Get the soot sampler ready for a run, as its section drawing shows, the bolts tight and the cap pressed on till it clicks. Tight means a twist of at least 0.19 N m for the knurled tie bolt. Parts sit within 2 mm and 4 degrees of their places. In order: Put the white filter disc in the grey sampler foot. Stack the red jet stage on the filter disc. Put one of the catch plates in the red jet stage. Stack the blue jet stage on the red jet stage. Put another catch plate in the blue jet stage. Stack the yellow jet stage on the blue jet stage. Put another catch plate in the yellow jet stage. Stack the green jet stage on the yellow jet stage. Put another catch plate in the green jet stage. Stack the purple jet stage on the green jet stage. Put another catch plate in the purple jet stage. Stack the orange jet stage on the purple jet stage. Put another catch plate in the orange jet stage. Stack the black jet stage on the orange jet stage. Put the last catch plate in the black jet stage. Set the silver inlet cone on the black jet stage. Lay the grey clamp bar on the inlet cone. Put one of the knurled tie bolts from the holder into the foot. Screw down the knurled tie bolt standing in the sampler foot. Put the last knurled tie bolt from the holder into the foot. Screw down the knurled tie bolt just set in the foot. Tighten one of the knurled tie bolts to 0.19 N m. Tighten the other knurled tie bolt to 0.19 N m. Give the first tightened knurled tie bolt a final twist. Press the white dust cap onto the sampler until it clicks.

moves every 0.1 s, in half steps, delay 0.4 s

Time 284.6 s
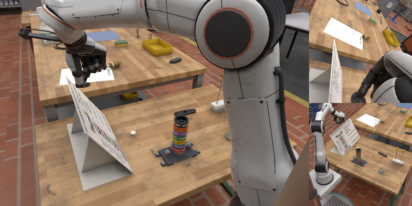C533 R443596425500600500504500600000t524552654i526579657m509562597r486559586l470557578e531521333

R597510506501508497500
R593514503501508497500
R593518503499510498500
R596522504499510498500
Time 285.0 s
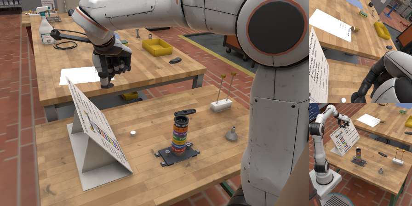C533 R464597426500600500510500600000t524553654i526579657m509562597r486559586l470557578e543517327

R591526504502510499500
R591532503502510499500
R588536502501512497500
R587538505501512497500
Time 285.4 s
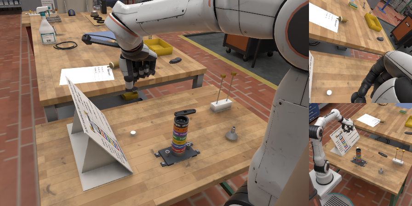C533 R484601427500600499516501599000t524553654i526579657m509562597r486559586l470557578e552516320

R587540505501510497500
R589542504499510498500
R582542503502510499500
R577546503502510499500
